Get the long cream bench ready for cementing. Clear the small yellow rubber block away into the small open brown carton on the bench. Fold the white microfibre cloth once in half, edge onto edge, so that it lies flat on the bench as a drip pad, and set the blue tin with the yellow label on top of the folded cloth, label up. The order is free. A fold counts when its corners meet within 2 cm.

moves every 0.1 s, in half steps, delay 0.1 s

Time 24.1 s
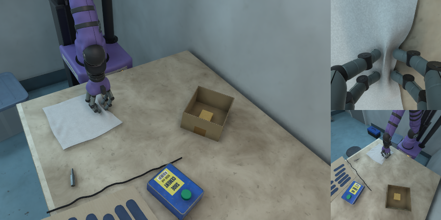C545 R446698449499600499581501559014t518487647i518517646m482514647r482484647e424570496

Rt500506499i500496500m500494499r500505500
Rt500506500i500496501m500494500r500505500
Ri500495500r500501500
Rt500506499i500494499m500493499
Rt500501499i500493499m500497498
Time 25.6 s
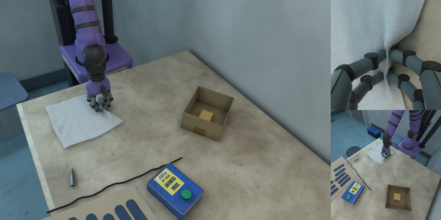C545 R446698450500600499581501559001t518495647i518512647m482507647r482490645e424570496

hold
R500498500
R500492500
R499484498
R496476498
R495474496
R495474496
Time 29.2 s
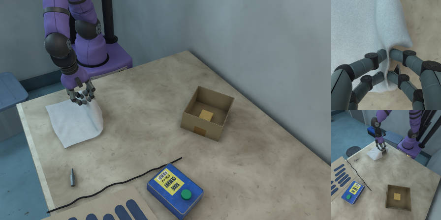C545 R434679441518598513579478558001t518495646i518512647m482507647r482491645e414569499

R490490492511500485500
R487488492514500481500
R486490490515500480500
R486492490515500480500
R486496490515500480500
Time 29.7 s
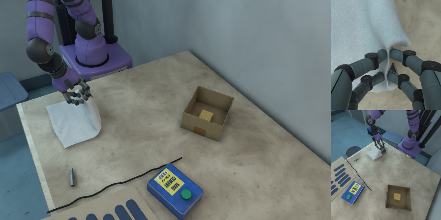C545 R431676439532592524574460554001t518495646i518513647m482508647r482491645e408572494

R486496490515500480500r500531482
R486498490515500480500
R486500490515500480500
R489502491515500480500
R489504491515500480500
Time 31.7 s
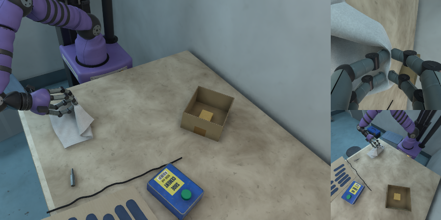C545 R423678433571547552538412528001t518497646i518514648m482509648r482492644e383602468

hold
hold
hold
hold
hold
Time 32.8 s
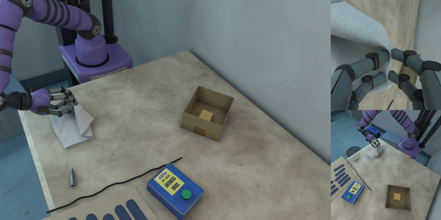C545 R423678432571547552538412528001t518497646i518514648m482509648r482492644e383602468

R488512489504500495500
R483516490504500495500
R482520491505500494500
R482524491505500494500
R483524490504500495500
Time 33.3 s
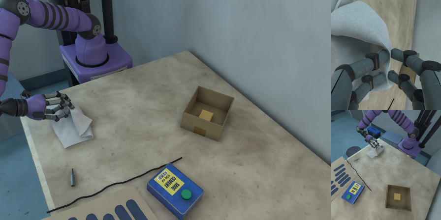C545 R419683430573542554534409524001t518497646i518514648m482509648r482492644e380611463

R486524490
R487526492501500497500
R490526492502500496500
R491522494
R494516495
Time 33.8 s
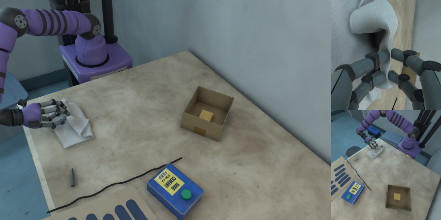C545 R415690427574538555531408522001t518497646i518514648m482509648r482492644e377619460

hold
hold
R500500500
hold
Rt500523486i500463477r500529483
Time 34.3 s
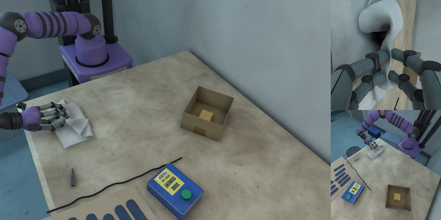C545 R414691427574538555531408522001t518497646i518514648m482509648r482492644e377620460

Rt500515491i500471484m500473483r500521489
Rt500499498i500488494m500492494r500504498
Rt500488501i500501498m500506498r500492502
Rt500486501i500504499m500508499r500490503
Rt501487501i500506500m500508499r500489503
Rt501494501i500504501r500494502
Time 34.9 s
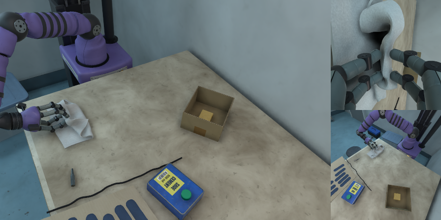C545 R414691427574538555531408522017t518483646i518516646m482516646r482484647e377620460

Rt500500501m500501500r500499500
Rt500501500i500499500r500503499
Rt500506498i500491497m500491498r500511497
Rt500510496i500485494m500485495r500516494
Rt500507497i500489496m500489496r500511496
Rt500503500i500496500m500496499r500504499
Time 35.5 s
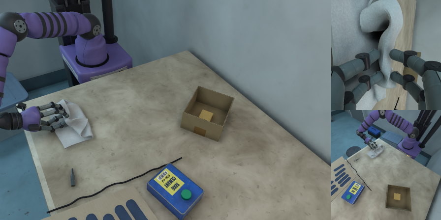C545 R414691427574538555531408522008t519486645i518510644m482512645r482490645e377620460

Rt500499501i500501501m500498500r500502500
Rt500499501i500502501m500499500r500501500
Ri500502501m500499500r500501500
R496498498i500502501m500500501
R487496492498500501500t500499501r500500501
R477492484496500505500i500502501
R470486477492500510500
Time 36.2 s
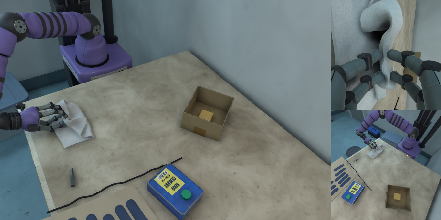C545 R412691425574539555532408523007t519487646i518510645m482512646r482489646e377621459

R472480478490500514500i500501501
R481474484485500520500
R492470491481500525500
R495464496479500526500
R496464498481500528500
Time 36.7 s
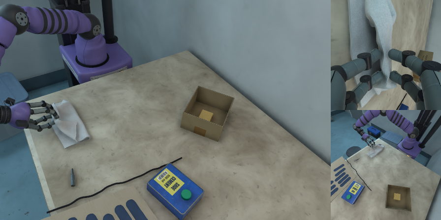C545 R407685421565559548548419535009t519486646i518511646m482512646r482488647e381609464

R500466500481500528500
R504472499479500526500
R509478499479500526500
R514480500481500528500
R520480501481500528500
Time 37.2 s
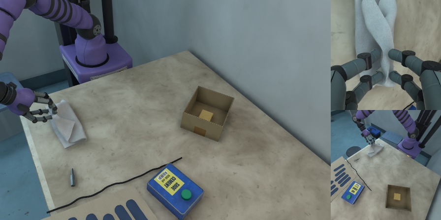C545 R407678420549580535564440547009t519486646i518511646m482512646r482489647e389594472

R523480501479500526500
R528482505479500526500t500499500i500503500m500502500r500497500
R532484507481500528500t500497500i500506500m500505500r500494500
R536486509481500528500
R543488509479500526500
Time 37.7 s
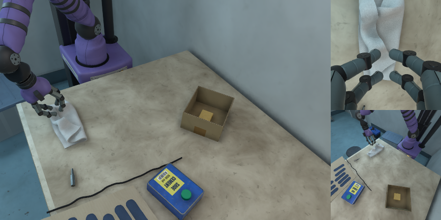C545 R414674421523596517577472557014t519485646i518515646m482514646r482486646e405577486

R548492510479500526500t500499500
R546494510483500524500
R536494507486500519500
R525496505490500514500
R512498504
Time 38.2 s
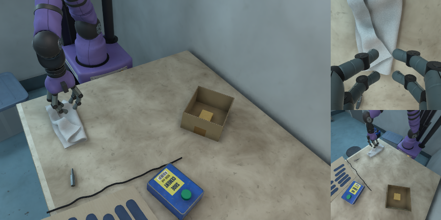C545 R425672422501600501581499559018t519483646i518517646m482517646r482483646e416571495

hold
hold
hold
Rt500498501i500501501m500502501r500498501
Rt500487504i500513504m500513504r500487504
Rt500467505i500533505m500533505r500467505
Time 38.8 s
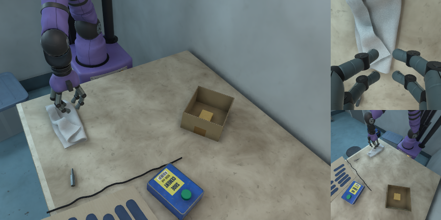C545 R426672423500600500581500559020t519482647i518518647m482518647r482482647e416570495

Rt500456502i500544502m500544502r500456502
Rt500457496i500545496m500545496r500456496
Rt500474495
Rt500487496i500515496m500515496r500485496
Rr500494498
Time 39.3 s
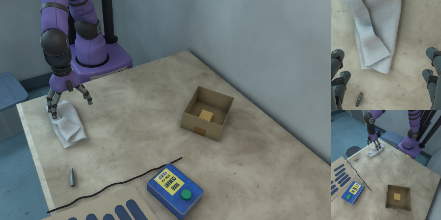C545 R426672423500600500581500559126t519429647i518571648m482571648r482430648e416570495

Rt500498499
hold
R498500501500504500500t500509500i500496500m500496500r500504500
R495500503500510500500t500514500i500490500m500490500r500510500
R492502506500518500500i500489500m500489500r500512500
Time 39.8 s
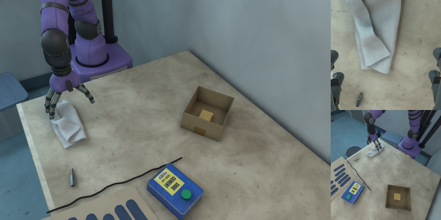C545 R426672423500600500582500557124t519431647i518571647m482571647r482429647e416570496

R487506509500526500500t500508500i500490500m500489500r500511500
R485506510500530500500t500505500i500490499m500489499r500511499
R484506511500534500500t500504500i500489500m500489500r500511500
R484508511500534500500t500504500i500489500m500489500r500511500
R485508513500534500500t500506500i500488500m500488500r500512500
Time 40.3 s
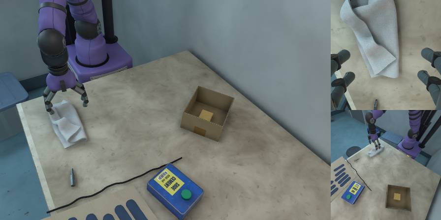C545 R422673425500600500593500536096t519443647i518556647m482555647r482445647e417570497

R483506514500534500500t500507500i500489500m500489500r500512500
R483506514500532500500t500508500i500489500m500488500r500512500
R483506514500532500500t500508500i500488500m500488500r500511500
R485506513500534500500t500508500i500495500m500495500r500505500
R485504513500534500500t500509500i500495500m500495500r500505500
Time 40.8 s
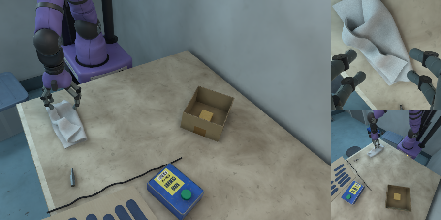C545 R418676429500600500600500501067t519455647i518537647m482536647r482464647e417569500

R483506514500534500500t500510500i500496500
R483508514500534500500t500503500i500492499m500492499r500508499
R483506514500532500500t500501500i500499500m500499500r500501500
R483506514500532500500t500501500i500498500m500499500r500501500
R485504513500534500500t500511498i500488497m500488497r500512497
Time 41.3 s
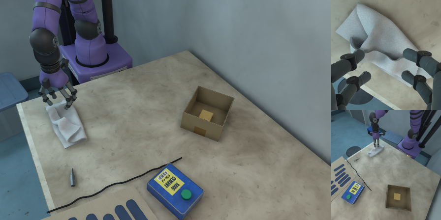C545 R414677432500600500596500472052t519463647i518531646m482531646r482469646e417568501

R486504512500534500500t500501500i500501500m500501500r500498500
R484504511501534502500t500501500
R481506511501534502500
R481506511500532500500
R484506511500532500500r500499500
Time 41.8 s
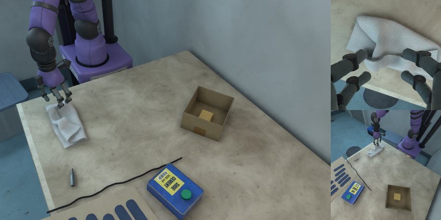C545 R408679436499600500579501439049t519467646i518532647m482532647r482467646e417567503

R484506511500534500500
R485506513500534500500
R485506513500534500500
R486506512500530500500
R490506510500524500500
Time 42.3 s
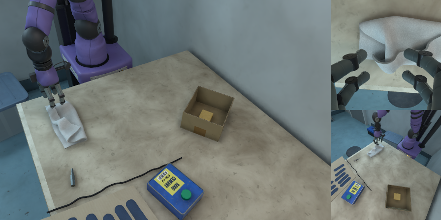C545 R404681439500600500558500419050t519467646i518533647m482532647r482467646e417567504

R493504507500516500500
hold
R498498501500502500500
R500498500
hold
